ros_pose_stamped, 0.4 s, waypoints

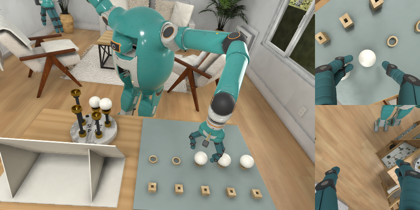R 353 -305 325, 0 0 -100, 0 100 0, 126, tips 0 -75 146, 12 74 147, -12 74 147. L 342 639 88, 0 0 -100, 7 -100 0, 67, tips 0 43 145, 12 -41 146, -12 -41 147. Base. Camera 833 721 646, -66 -43 -62, -60 79 10
right_pose: {position: {x: 0.3527, y: -0.3047, z: 0.3255}, orientation: {x: 0.000, y: 1.000, z: 0.001, w: 0.001}}
right_gripper: {position: 0.1261}
right_thumb: {thumb_x: 0.0000, thumb_y: -0.0749, thumb_z: 0.1456}
right_index: {index_x: 0.0115, index_y: 0.0737, index_z: 0.1467}
right_middle: {middle_x: -0.0115, middle_y: 0.0737, middle_z: 0.1467}
left_pose: {position: {x: 0.3416, y: 0.6389, z: 0.0877}, orientation: {x: 0.999, y: 0.034, z: 0.002, w: 0.001}}
left_gripper: {position: 0.0670}
left_thumb: {thumb_x: 0.0000, thumb_y: 0.0428, thumb_z: 0.1451}
left_index: {index_x: 0.0115, index_y: -0.0413, index_z: 0.1463}
left_middle: {middle_x: -0.0115, middle_y: -0.0414, middle_z: 0.1466}
base: {forward: 0.0000, left: 0.0000, turn_left: 0.000}

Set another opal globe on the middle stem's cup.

right_pose: {position: {x: 0.3529, y: -0.3046, z: 0.3254}, orientation: {x: 0.001, y: 1.000, z: 0.001, w: 0.001}}
right_middle: {middle_x: -0.0115, middle_y: 0.0736, middle_z: 0.1468}
left_pose: {position: {x: 0.3415, y: 0.6382, z: 0.0560}, orientation: {x: 0.999, y: 0.034, z: 0.002, w: -0.002}}
left_thumb: {thumb_x: 0.0000, thumb_y: 0.0430, thumb_z: 0.1451}
left_index: {index_x: 0.0115, index_y: -0.0414, index_z: 0.1463}
left_middle: {middle_x: -0.0115, middle_y: -0.0415, middle_z: 0.1465}
